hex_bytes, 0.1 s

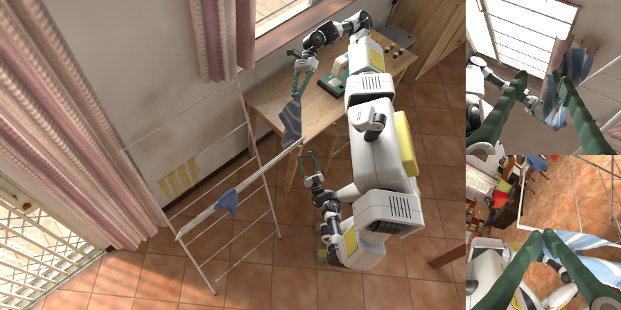R 233 1084 950, -33 40 -86, -56 65 52, 2. L 331 1533 917, -33 -50 80, -93 0 -37, 50. Camera 2408, -3 85 52, 100 4 0

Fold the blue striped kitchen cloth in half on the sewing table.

800800800800800800FF9800800800800800800992
